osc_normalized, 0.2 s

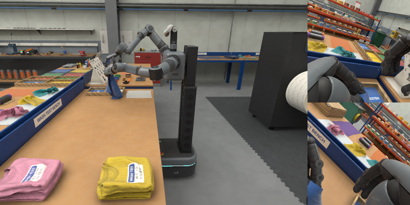R 632 -3 306, 11 2 -99, 98 18 11, 36, tips 17 20 123, 26 73 125, 6 73 125, -15 74 121. L 616 80 265, 1 -85 -52, -100 2 -5, 0, tips 15 -49 120, 24 -55 125, 6 -54 125, -13 -49 121. Base. Camera 299 1761 606, -4 -94 -35, -100 4 1

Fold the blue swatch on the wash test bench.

[-0.007, -0.045, 0.104, 0.000, 0.000, 0.000, 0.13, 0.000, -0.011, 0.000, 0.001, 0.011, 0.000, 0.000, 0.012, 0.000, 0.004, 0.013, 0.000, -0.004, 0.039, 0.016, 0.000, 0.000, 0.000, 1.00, 0.000, 0.000, 0.000, 0.000, 0.000, 0.000, 0.000, 0.000, 0.000, 0.000, 0.000, 0.000, 0.000, 0.000, 0.000]
